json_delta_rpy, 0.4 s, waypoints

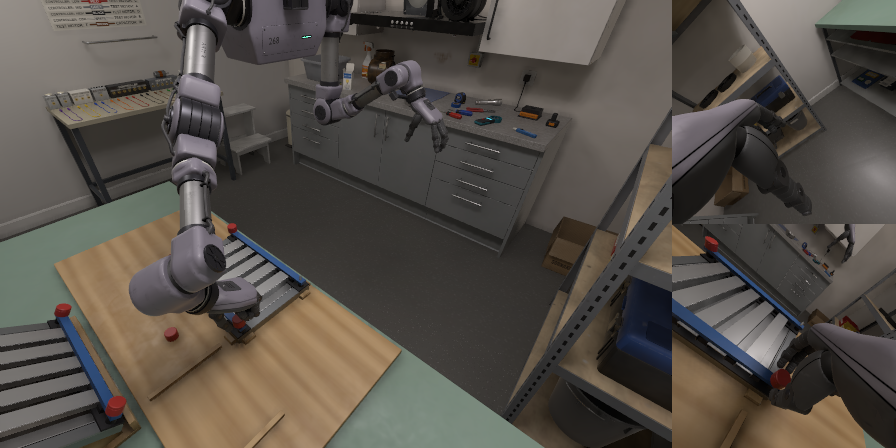R 443 -514 72, 1 0 -100, -5 100 0, 31, tips 15 24 124, 23 70 125, 5 70 126, -11 40 66, -27 38 59. L 410 260 214, 0 0 -100, -100 0 0, 96, tips 15 12 123, 26 -105 124, 5 -106 125, -16 -106 122, -40 -102 103. Base. Camera 870 -701 634, -53 61 -60, 75 66 2

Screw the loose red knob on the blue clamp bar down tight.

{"right": {"position": {"x": -0.5, "y": 0.2, "z": 0.1}, "rotation": {"roll": -0.1, "pitch": 0.3, "yaw": -4.0}, "grip": 0.26, "thumb": {"thumb_x": 0.0, "thumb_y": 4.0, "thumb_z": 0.0}, "index": {"index_x": 0.0, "index_y": -4.0, "index_z": 0.0}, "middle": {"middle_x": 0.0, "middle_y": -5.0, "middle_z": 0.0}, "ring": {"ring_x": 0.0, "ring_y": 0.0, "ring_z": 0.1}, "little": {"little_x": -0.4, "little_y": 0.4, "little_z": -0.6}}, "left": {"position": {"x": -0.6, "y": 0.0, "z": -0.2}, "rotation": {"roll": -0.1, "pitch": 0.0, "yaw": 0.0}, "thumb": {"thumb_x": 0.0, "thumb_y": -0.1, "thumb_z": 0.0}}}
